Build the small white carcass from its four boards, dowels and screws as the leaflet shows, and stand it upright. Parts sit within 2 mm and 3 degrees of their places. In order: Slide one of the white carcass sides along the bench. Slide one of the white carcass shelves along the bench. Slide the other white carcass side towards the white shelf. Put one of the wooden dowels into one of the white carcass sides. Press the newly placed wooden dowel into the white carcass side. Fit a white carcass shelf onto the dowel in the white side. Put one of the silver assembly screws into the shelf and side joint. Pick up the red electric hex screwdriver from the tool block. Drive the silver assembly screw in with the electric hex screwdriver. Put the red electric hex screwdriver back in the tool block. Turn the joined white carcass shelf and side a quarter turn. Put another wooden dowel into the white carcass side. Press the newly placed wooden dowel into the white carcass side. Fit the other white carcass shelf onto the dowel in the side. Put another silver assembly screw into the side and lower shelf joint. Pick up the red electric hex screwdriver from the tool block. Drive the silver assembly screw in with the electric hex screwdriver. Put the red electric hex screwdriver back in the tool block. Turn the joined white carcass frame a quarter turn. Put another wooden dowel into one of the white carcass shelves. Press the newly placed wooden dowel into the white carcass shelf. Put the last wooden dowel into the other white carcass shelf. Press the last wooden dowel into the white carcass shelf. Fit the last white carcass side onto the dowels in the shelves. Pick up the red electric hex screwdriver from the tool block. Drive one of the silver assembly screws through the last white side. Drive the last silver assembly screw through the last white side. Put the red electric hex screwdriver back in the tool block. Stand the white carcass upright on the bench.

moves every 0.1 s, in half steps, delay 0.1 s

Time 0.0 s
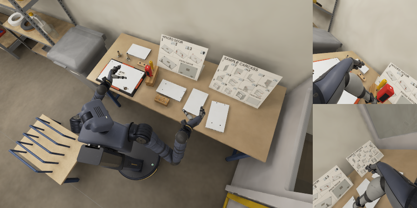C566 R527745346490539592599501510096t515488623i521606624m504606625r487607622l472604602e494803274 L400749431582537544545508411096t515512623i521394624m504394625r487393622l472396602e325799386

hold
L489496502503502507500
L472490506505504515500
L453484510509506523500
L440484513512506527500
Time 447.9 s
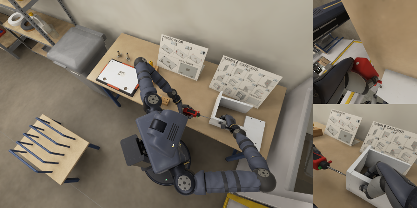C566 R581792339464591519532493595009t514532624i520556625m503555624r487554621l473552609e589703244 L531792356593517469535437570022t545470619i516427625m503438622r488435621l472433609e443721425

hold
hold
hold
L520502500
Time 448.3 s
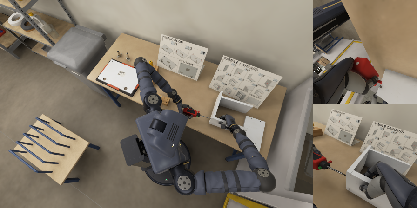C566 R581792339464591519532493595009t514532624i520556625m503555624r487554621l473552609e589703244 L531792356594517469535437570022t545470619i516427625m503438622r488435621l472433609e444721425

L522502501
hold
hold
hold
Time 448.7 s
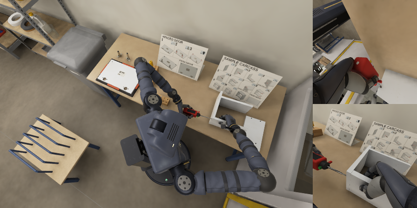C566 R581792339464591519532493595009t514532624i520556625m503555624r487554621l472552609e589703244 L532791356593518469535438570022t546469619i516427625m503438622r488435621l472433609e444721425

L521502498
L521502498
hold
hold
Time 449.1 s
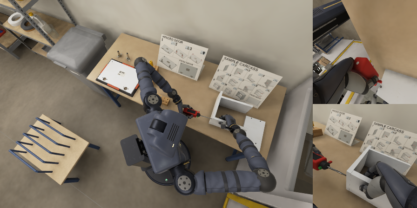C566 R581792339464591519532493595009t514532624i520556625m503555624r487554621l473552609e589703244 L532791356593517469535438570022t546469619i516427625m503438622r488435621l472433609e444721425

hold
L523502499
hold
hold
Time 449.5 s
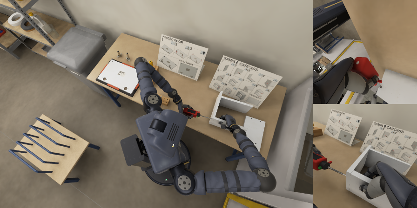C566 R581792339464591519532493595009t514532624i520556625m503555624r487554621l472552609e589703243 L532791355593518469535438570021t546469618i516427625m503439622r488435621l472433609e444721425

hold
hold
L520502500
hold
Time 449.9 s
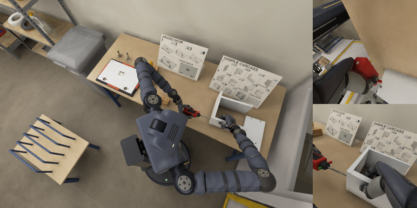C566 R581792339464591519532493595009t514532624i520556625m503555624r487554621l472552609e589703244 L532791355593518469535438570022t546469618i516427625m503439622r488435621l472433609e444721425

hold
hold
hold
Lt478463484m501504499
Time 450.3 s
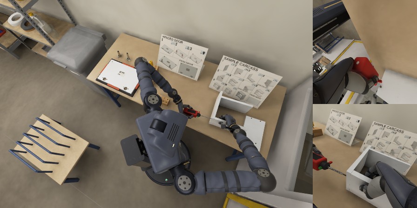C566 R581792339464591519532493595009t514532624i520556625m503555624r487554621l472552609e589703243 L532791355593518469535438570021t547469618i516427625m503439622r488435621l472433609e444721425

hold
hold
hold
hold
